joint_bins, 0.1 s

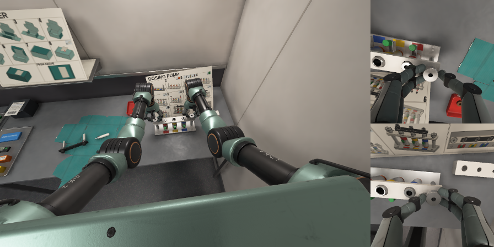R joints 42 -13 46 -10 -88 91, 616 -111 120, 1 0 -100, 14 -99 0, 23, tips 0 -20 145, 12 20 146, -12 21 146. L joints 42 -13 46 -9 -89 -74, 614 114 120, 0 0 -100, -13 99 0, 23, tips 0 20 145, 12 -21 147, -12 -20 146. Torso joints 908. Base. Head -7 57. Camera 126 -10 806, 54 -7 -84, -13 -99 0

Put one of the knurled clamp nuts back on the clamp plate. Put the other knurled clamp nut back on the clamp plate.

128 128 129 129 128 99 57 128 127 128 128 129 128 128 129 128 129 128 127 127 128 158 58 128 129 128 128 127 128 128 127 128 128 128 128 128 128 128
